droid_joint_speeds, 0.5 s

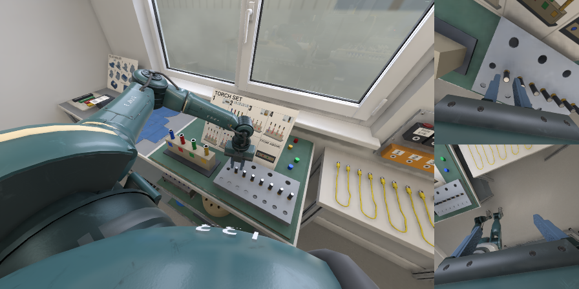R joints -13 130 36 95 -49 101 -152, 381 -336 500, 0 0 -100, 0 -100 0, 110. L joints 90 44 -115 99 -94 65 -103, 452 218 90, -1 0 -100, 36 -93 -1, 28. Torso joints 462. Base. Head 38 44. Camera 94 50 593, 57 44 -70, 61 -79 0

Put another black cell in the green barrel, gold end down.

[0.00, 0.01, 0.00, -0.01, 0.00, 0.01, 0.00, 0.00, -0.01, -0.01, -0.02, -0.01, 0.00, -0.02, 0.00, 0.92, -0.004, 0.000, 0.000, 0.000, 0.00, 0.00]
